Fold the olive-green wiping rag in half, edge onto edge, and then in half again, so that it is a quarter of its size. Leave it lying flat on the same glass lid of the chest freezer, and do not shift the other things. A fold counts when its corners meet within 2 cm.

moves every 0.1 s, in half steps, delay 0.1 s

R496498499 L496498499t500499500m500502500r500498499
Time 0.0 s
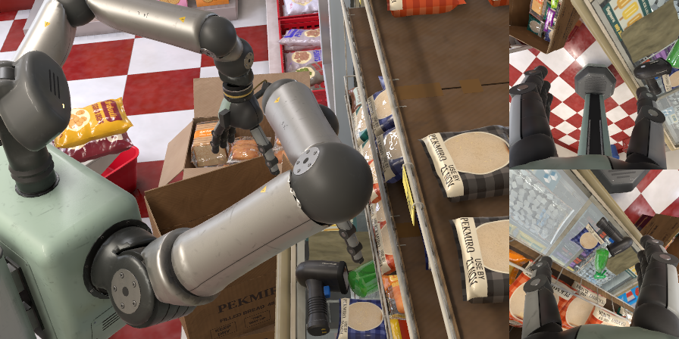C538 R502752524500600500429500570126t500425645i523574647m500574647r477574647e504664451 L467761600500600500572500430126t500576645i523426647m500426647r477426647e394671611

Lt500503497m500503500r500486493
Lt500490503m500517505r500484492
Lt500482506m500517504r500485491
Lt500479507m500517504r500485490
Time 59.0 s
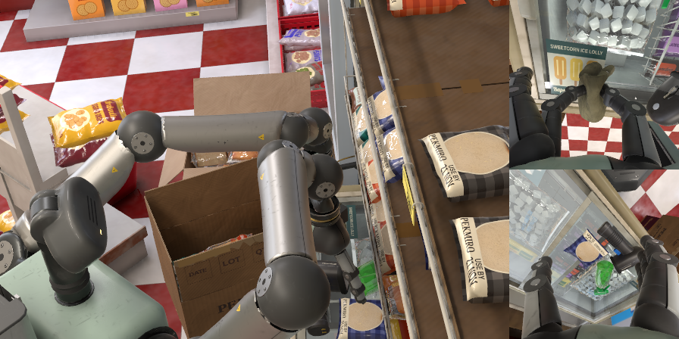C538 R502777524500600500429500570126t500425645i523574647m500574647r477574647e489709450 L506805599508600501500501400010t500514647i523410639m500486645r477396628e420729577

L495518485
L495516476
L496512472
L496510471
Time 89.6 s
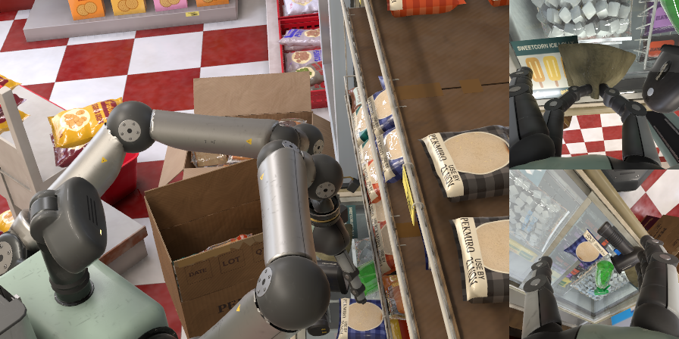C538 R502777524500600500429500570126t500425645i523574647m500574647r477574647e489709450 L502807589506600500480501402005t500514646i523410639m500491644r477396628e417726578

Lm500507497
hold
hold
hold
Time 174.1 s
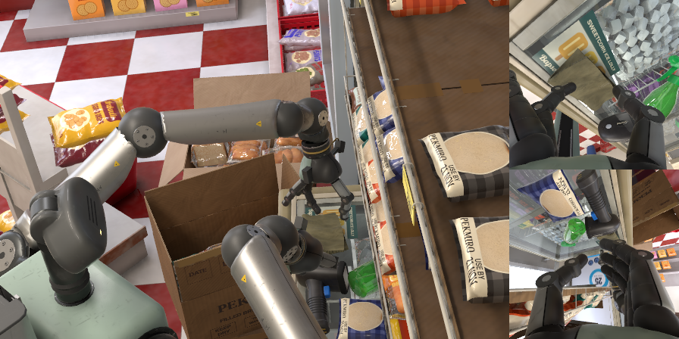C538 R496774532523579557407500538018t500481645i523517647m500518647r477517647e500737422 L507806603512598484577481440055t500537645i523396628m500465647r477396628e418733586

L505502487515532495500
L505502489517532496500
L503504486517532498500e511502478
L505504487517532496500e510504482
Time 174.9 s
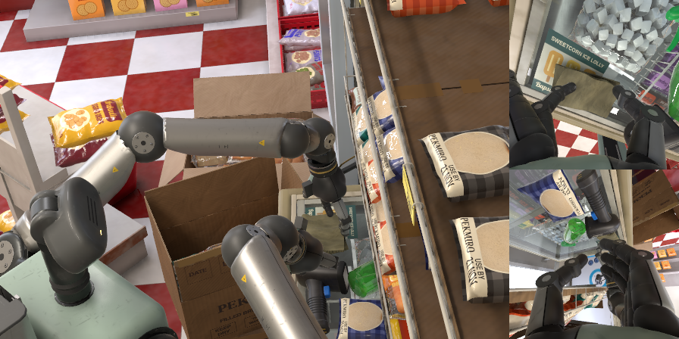C538 R496774532523579557407500538018t500481645i523517647m500518647r477517647e500737423 L510809597514599503535498406055t500538645i523396628m500465647r477396628e420730578

L502504490513522497500
hold
L498498500
hold
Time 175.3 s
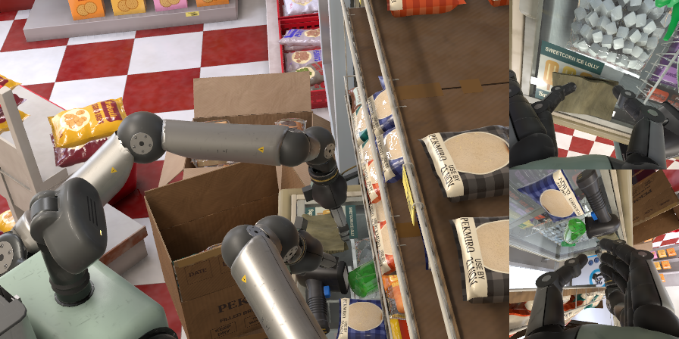C538 R496774532523579557407500538018t500481645i523517647m500518647r477517647e500737423 L511809595516598509523505403055t500538645i523396628m500465647r477396628e420729576

hold
L498506500
L502514500
L502520500502500500500e516522503
L502520500e513522505
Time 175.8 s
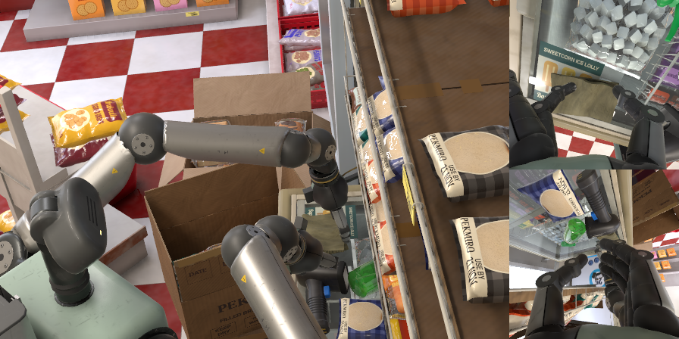C538 R496774532523579557407500538018t500481645i523517647m500518647r477517647e500737423 L512811595516598508523505403055t500538645i523396628m500465647r477396628e421730576

L500518500e509518506
L498512500e507516506
L496506499
hold
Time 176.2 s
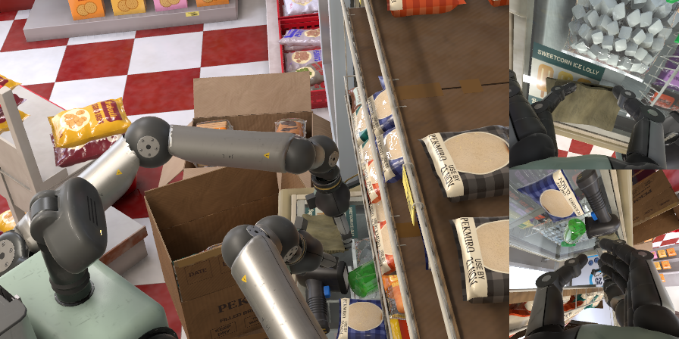C538 R496774532523579557407500538018t500481645i523517647m500518647r477517647e500737422 L513815596516598509523506403055t500538645i523396628m500465647r477396628e422733578

hold
Lm500495500
Lm500492500
hold
Lm500492500
Lm500492500
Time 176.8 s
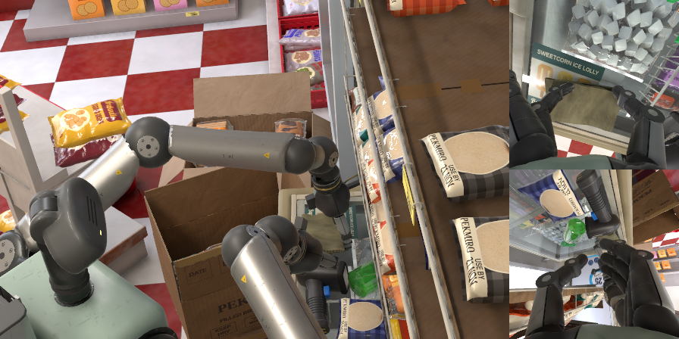C538 R496774532523579557407500538018t500481645i523517647m500518647r477517647e500737423 L513815596516598509523505403059t500537645i523396628m500461647r477396628e422733578

Lm500492500
Lm500492500
hold
Lm500495500
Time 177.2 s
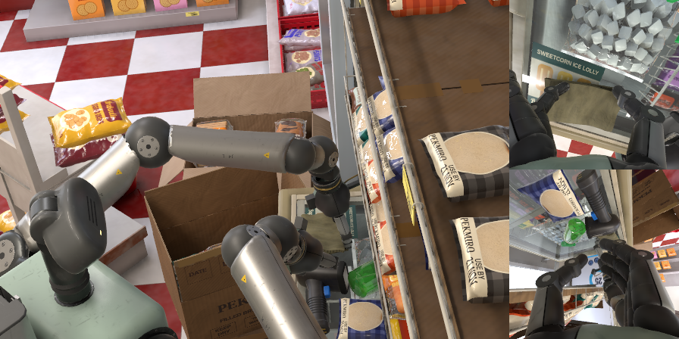C538 R496774532523579557407500538018t500481645i523517647m500518647r477517647e500737423 L513815595516598509523505403065t500537645i523396628m500455647r477396628e422733578

hold
hold
Lm500492499
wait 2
Lm500496500
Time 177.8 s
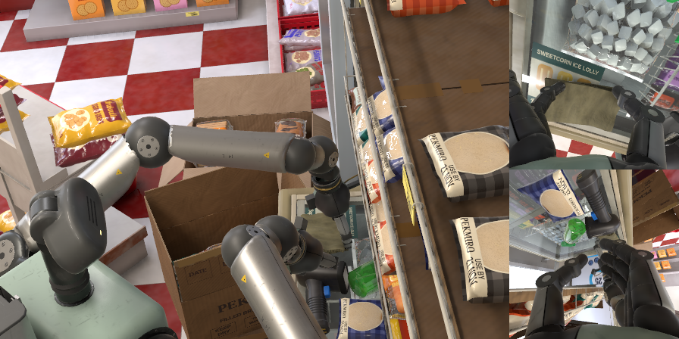C538 R496774532523579557407500538018t500481645i523517647m500518647r477517647e500737423 L513815595516598509523505403072t500537645i523396628m500447646r477396628e422733578

Lm500497500
hold
Lm500497500
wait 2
L498502500498500500500m500497500
L500504500496500499500
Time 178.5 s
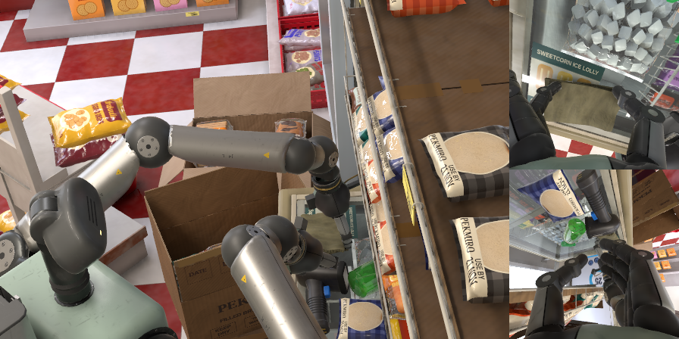C538 R496774532523579557407500538018t500481645i523517647m500518647r477517647e500737423 L513815595516598509523505403077t500537645i523396628m500442646r477396628e422733578

hold
Lm500497500
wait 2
Lm500501501
hold
Lm500500501
hold
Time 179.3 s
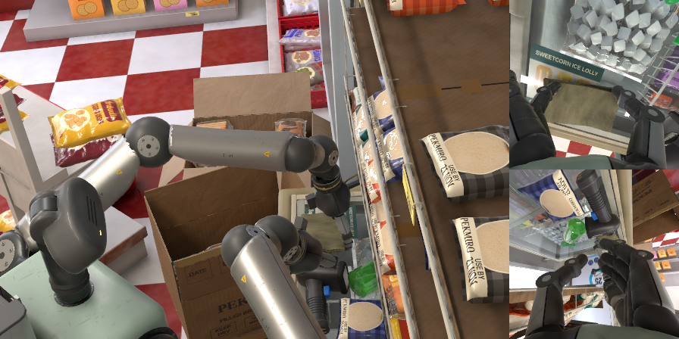C538 R496774532523579557407500538018t500481645i523517647m500518647r477517647e500737423 L513815595516598508523504403078t500537645i523396628m500441647r477396628e422734579

Lm500499500
Lm500498500
hold
hold
hold
Lm500501499
hold
hold
Lm500502500
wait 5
L498496500e503510503
L498490500e506510501
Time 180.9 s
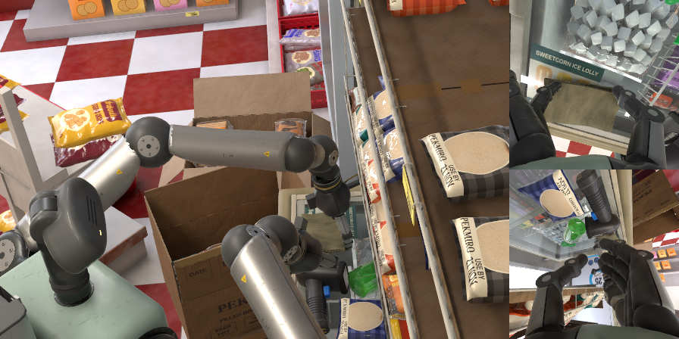C538 R496774532523579557407500538018t500481645i523517647m500518647r477517647e500737423 L513815596516598508523504403077t500537645i523396628m500442647r477396628e422734579

L498482500500494500500e508508492
L498476498502490500500e510506484
L498482498502492500500
Lm500501500
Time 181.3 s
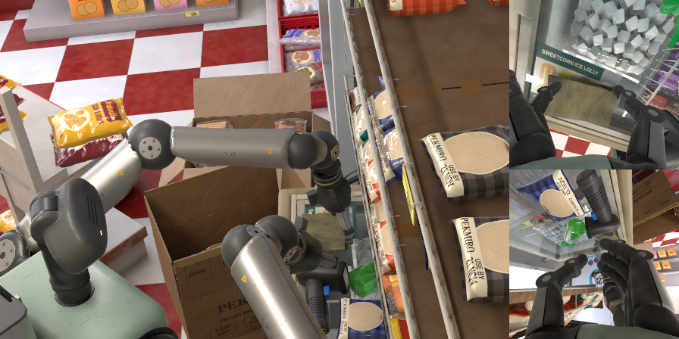C538 R496774532523579557407500538018t500481645i523517647m500518647r477517647e500737422 L513812595516598509527504404077t500538645i523396628m500443647r477396628e423735578

hold
hold
L496508499
L494518499
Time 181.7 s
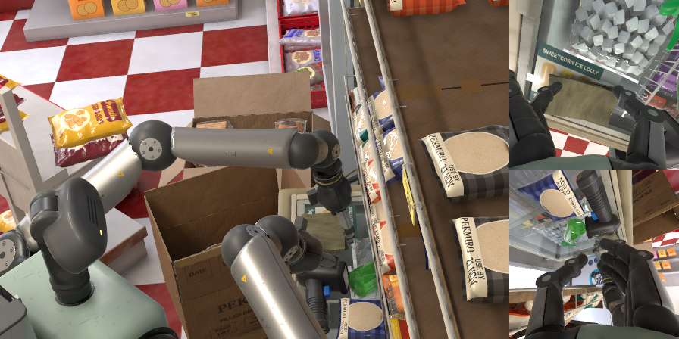C538 R496774532523579557407500538018t500481645i523517647m500518647r477517647e500737423 L513812595516598509528504404076t500538645i523396628m500444647r477396628e424735577

L496518501
L498512502
L496506499
hold
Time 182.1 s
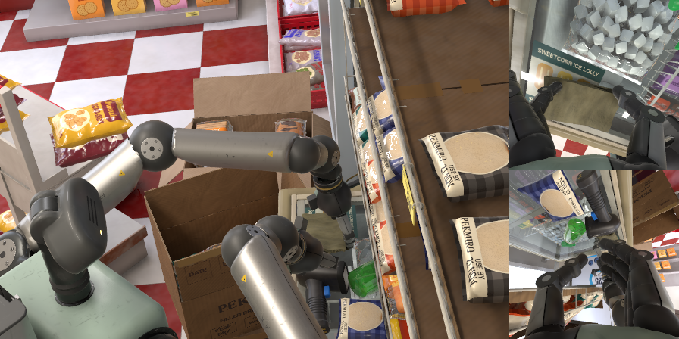C538 R496774532523579557407500538018t500481645i523517647m500518647r477517647e500737423 L513815596516598509528504404076t500538645i523396628m500444647r477396628e424736579

L496502499
hold
Lm500496500
Lm500499501
hold
Lm500499501
hold
Lm500498500
Lm500497500
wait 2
Lm500497500
hold
Lm500497500
Lm500497500
Lm500497500
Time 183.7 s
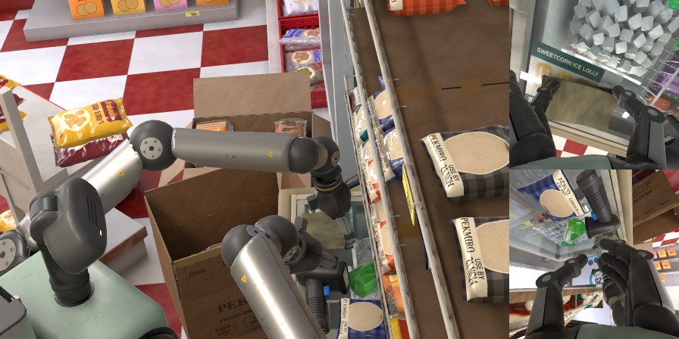C538 R496774532523579557407500538018t500481645i523517647m500518647r477517647e500737423 L513815595516598509528504404079t500537645i523396628m500440648r477396628e424736579

Lm500497500
Lm500497500
L498500500502500500500m500497500
Lm500497500
Lm500497500
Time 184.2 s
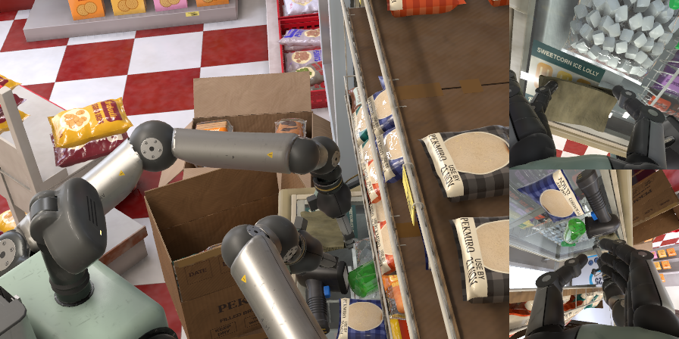C538 R496774532523579557407500538018t500481645i523517647m500518647r477517647e500737423 L513815595515598510528505404083t500537645i523396628m500436648r477396628e424736578

Lt500499499m500497499
Lm500497499
Lt500497499m500497499
L496498501t500496499m500498500
L496490501t500496499
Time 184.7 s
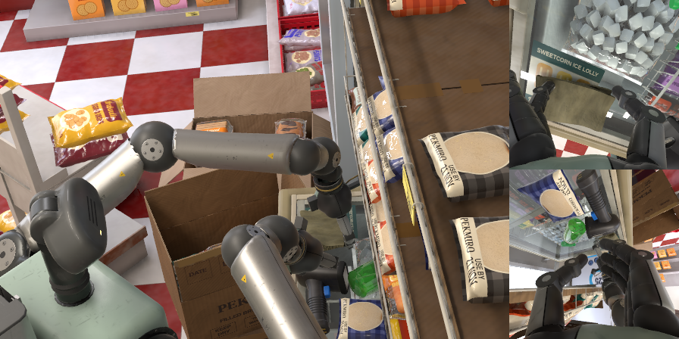C538 R496774532523579557407500538018t500481645i523517647m500518647r477517647e500737423 L513816595515598510528506404087t500536644i523396628m500432647r477396628e424736578

L493482503t500498500m500499500
L487476505498504500500t500501501m500498500
L479474510498510502500t500503501
L472476514495516503500t500503501m500498500
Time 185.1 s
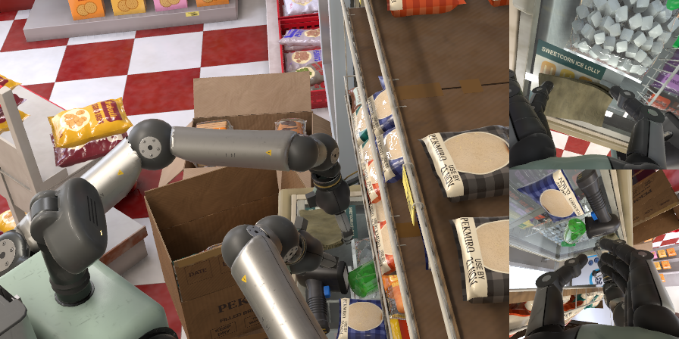C538 R496774532523579557407500538018t500481645i523517647m500518647r477517647e500737423 L512813596515598509527505404086t500534644i523396628m500430647r477396628e423734579

L468480517493516503500
L470484516494514501500
L477488509496512501500t500501500
L487492505498508502500
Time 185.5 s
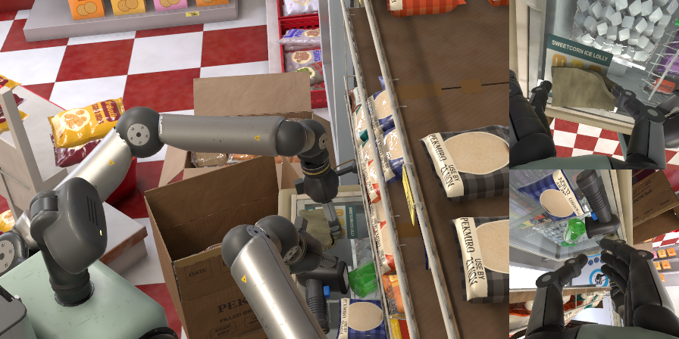C538 R496774532523579557407500538018t500481645i523517647m500518647r477517647e500737422 L506809599515599504516502401090t500536645i523396628m500428647r477396628e417730583

hold
hold
hold
hold
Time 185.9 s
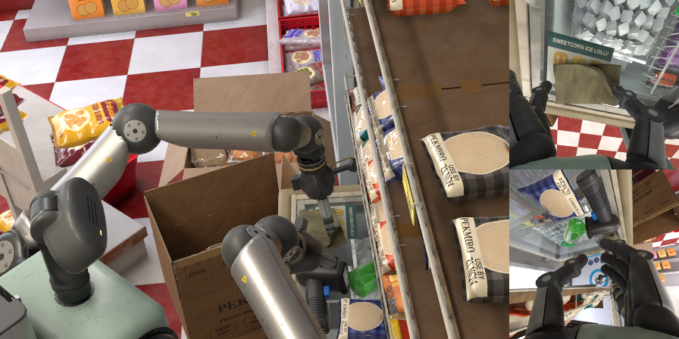C538 R496774532523579557407500538018t500481645i523517647m500518647r477517647e500737422 L505808600514599503512501401091t500536644i523396628m500428647r477396628e416729584

hold
Lt500508500i500507506m500501500
Lm500508503
Li500507506
Li500507505m500508502
Li500507505m500505501
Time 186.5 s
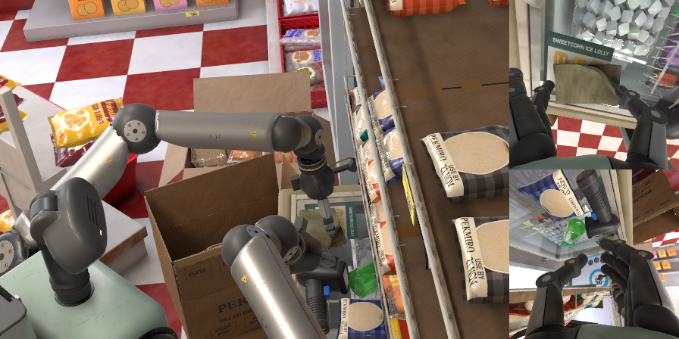C538 R496774532523579557407500538018t500481645i523517647m500518647r477517647e500737422 L505808600514599503513501401092t500543645i523402633m500433649r477396628e416729584

Lm500504501
Li500504503m500504500
hold
Lm500503500
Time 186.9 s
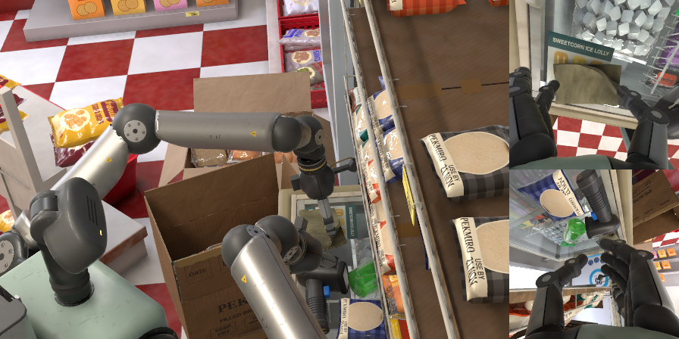C538 R496774532523579557407500538018t500481645i523517647m500518647r477517647e500737422 L505808600514599503513501401086t500544645i523409638m500441650r477396628e416729584

Lm500503500
Lm500504500
Lt500501500
Lm500504500
Lm500504500
hold
Lt500501500m500503500
Lm500503500
hold
Lm500503499
hold
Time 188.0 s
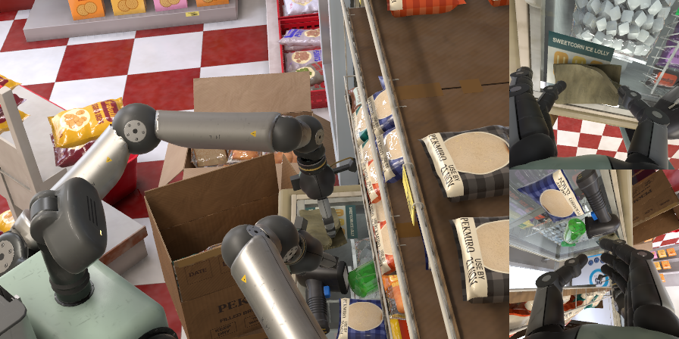C538 R496774532523579557407500538018t500481645i523517647m500518647r477517647e500737422 L505808600514599503513501401079t500546645i523410639m500449650r477396628e416729584

L502492500m500502499
L513484499m500503499
L513484497m500503499
Lm500504499
Lm500504499
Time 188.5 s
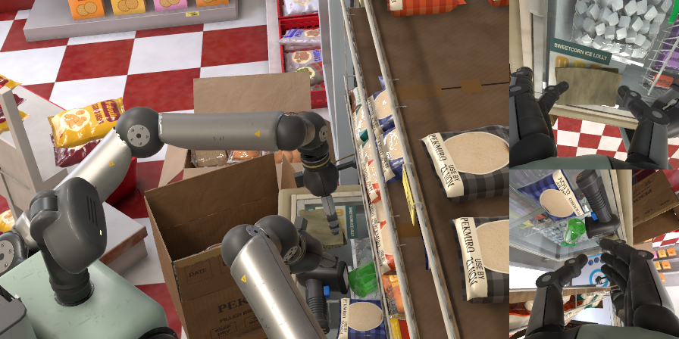C538 R496774532523579557407500538018t500481645i523517647m500518647r477517647e500737422 L507806600514599503513501401075t500546645i523410639m500454648r477396628e418730581

Lm500504499
Lm500504499
L493506503m500503499
L482518508
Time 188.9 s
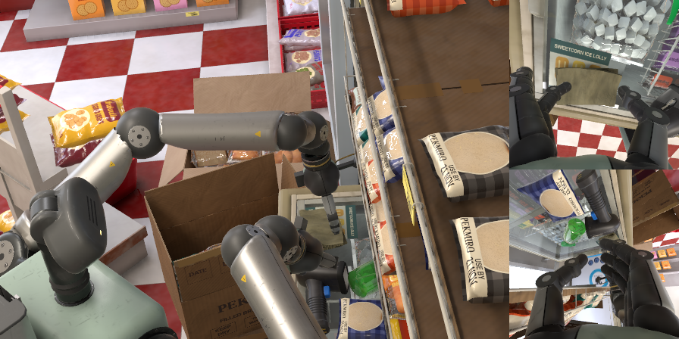C538 R496774532523579557407500538018t500481645i523517647m500518647r477517647e500737423 L507806600514599503513501401070t500546645i523410639m500458647r477396628e418730581

L475526513500502500500
L477524513m500501500
L484516509
L491506502
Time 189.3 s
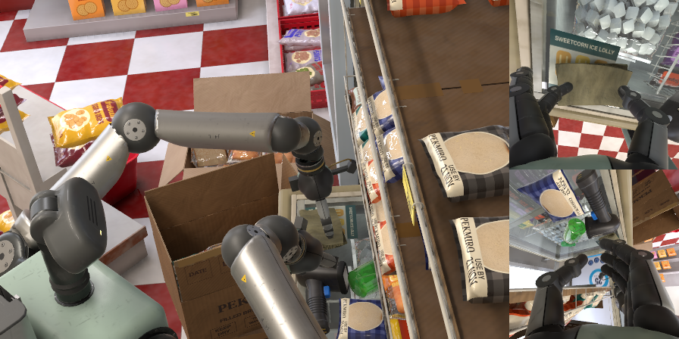C538 R496774532523579557407500538018t500481645i523517647m500518647r477517647e500737422 L504811602514599503512501401068t500546645i523410639m500460647r477396628e415729586

hold
hold
hold
L498508500
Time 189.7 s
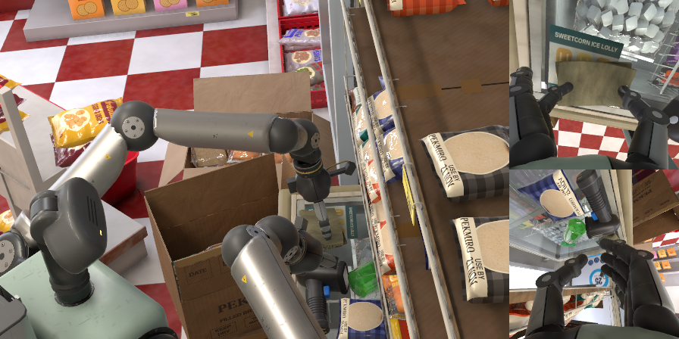C538 R496774532523579557407500538018t500481645i523517647m500518647r477517647e500737422 L503812602514599503512501401068t500546645i523410639m500461647r477396628e415729587

L498518500
L496520499500498500500
L496512501
hold
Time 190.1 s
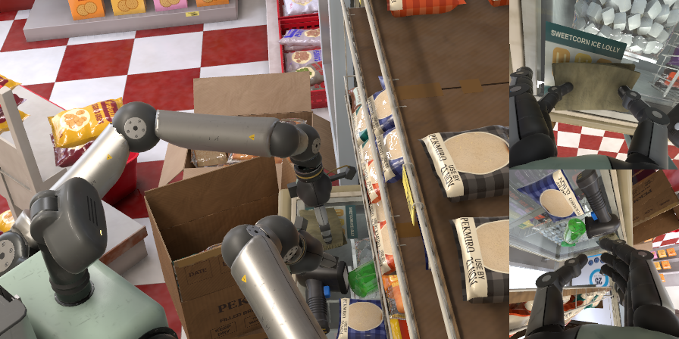C538 R496774532523579557407500538018t500481645i523517647m500518647r477517647e500737422 L503815602514599503513501401068t500546645i523410639m500461647r477396628e415731588

L498504500
L498504500
hold
Lt500489500m500506500
Lt500492501m500503501
Lt500494502m500508499
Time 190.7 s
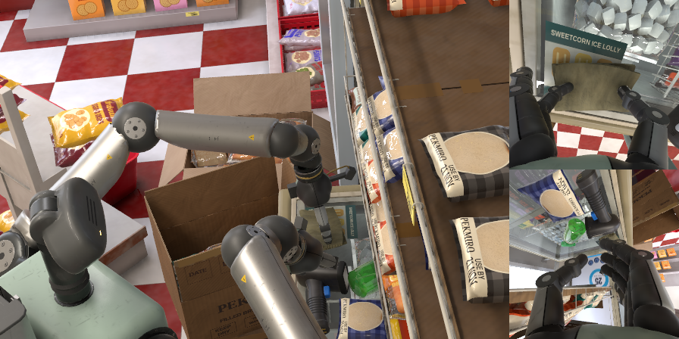C538 R496774532523579557407500538018t500481645i523517647m500518647r477517647e500737422 L503815602514599503513501401064t500544645i523410639m500462646r477396628e415731588

Lt500495502m500508499
Lt500494502m500508499
Lt500493501m500506499
Lt500492501m500506500
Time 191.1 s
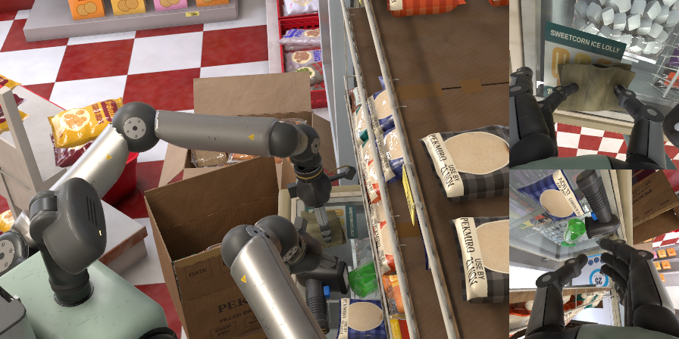C538 R496774532523579557407500538018t500481645i523517647m500518647r477517647e500737422 L503815602514599502513500401052t500539646i523410639m500470646r477396628e415731588

Lt500491501m500506500
Lt500491500m500505500
Lt500491500m500506500
Lt500491500m500506500
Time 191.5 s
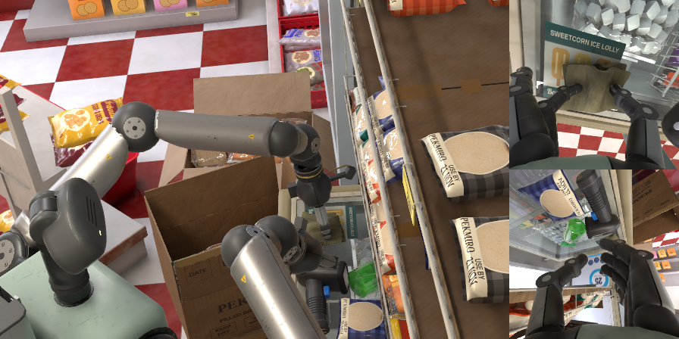C538 R496774532523579557407500538018t500481645i523517647m500518647r477517647e500737422 L503815602514599502513500401039t500532647i523410639m500475646r477396628e415731588

Lt500491500m500506499
Lt500491500m500506499
Lt500491499m500506499
Lt500491499m500506499
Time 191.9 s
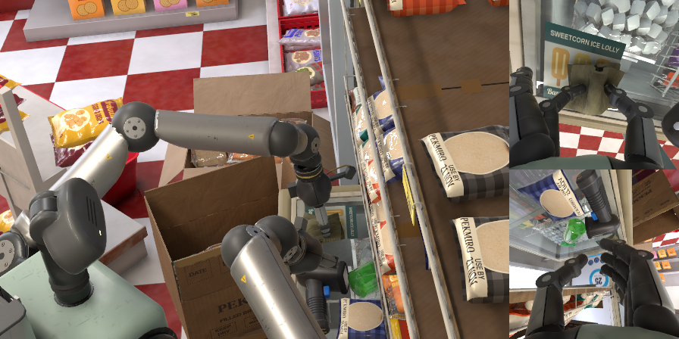C538 R496774532523579557407500538018t500481645i523517647m500518647r477517647e500737423 L503815602514599502513500401026t500525647i523410639m500481645r477396628e415731588

Lt500491499m500506499
Lt500492499m500506499
Lt500492499m500506499
Lt500493499
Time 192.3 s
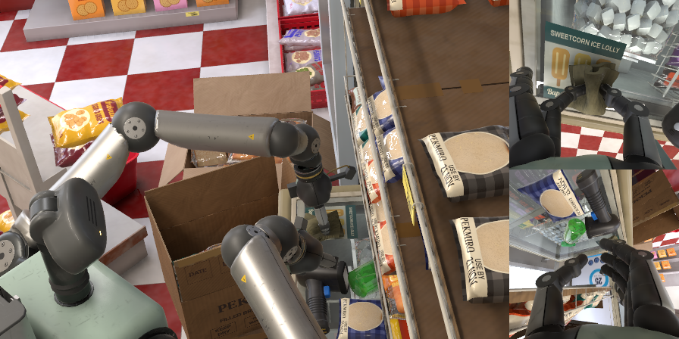C538 R496774532523579557407500538018t500481645i523517647m500518647r477517647e500737423 L503815602514599502513500401012t500516646i523410639m500486645r477396628e415731588

Lm500506498
hold
Lt500504498m500494501
Lt500507500m500493502
Lt500507500m500493502
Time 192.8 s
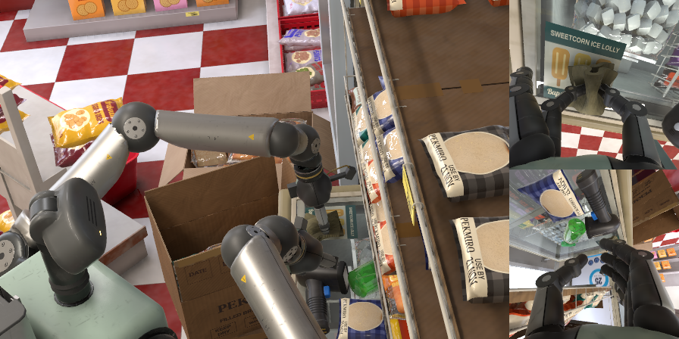C538 R496774532523579557407500538018t500481645i523517647m500518647r477517647e500737423 L503815602514599502513501401011t500514646i523410639m500485645r477396628e415731588

Lt500510501m500493501
Lt500510501m500494501
Lt500510501m500494501
Lt500511501m500493501
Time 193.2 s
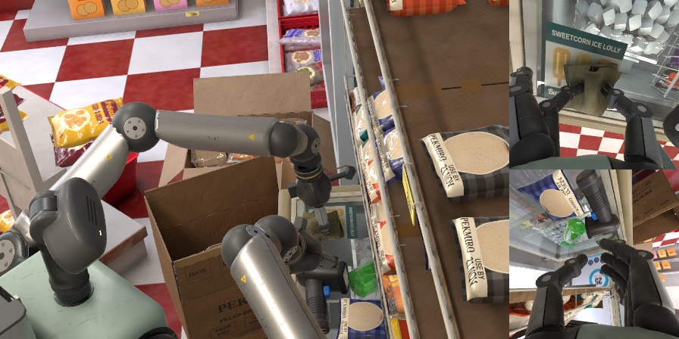C538 R496774532523579557407500538018t500481645i523517647m500518647r477517647e500737423 L503815602514599503513501401025t500521645i523410639m500478646r477396628e415731588

Lt500511501
Lt500511501m500494500
Lt500511501m500494500
Lt500511500m500494500
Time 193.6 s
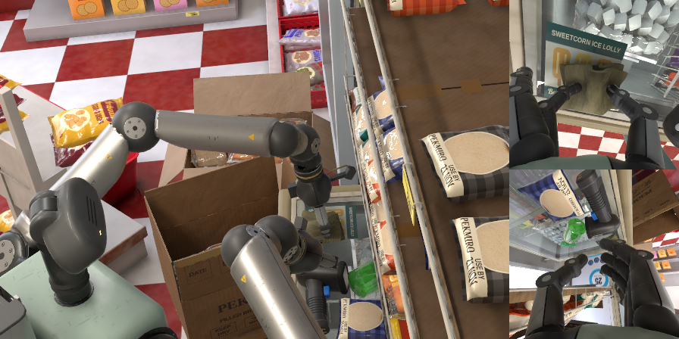C538 R496774532523579557407500538018t500481645i523517647m500518647r477517647e500737422 L503815602514599503513501401038t500529645i523410639m500473647r477396628e415731588

Lt500511500m500493500
Lt500511500m500493500
Lt500510500m500493500
Lm500494500
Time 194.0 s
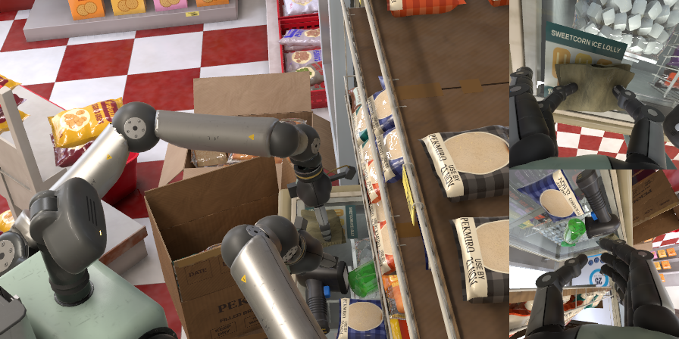C538 R496774532523579557407500538018t500481645i523517647m500518647r477517647e500737422 L503815602514599503513501401054t500539645i523410639m500467646r477396628e415731588

hold
hold
hold
L496494499
L496484499
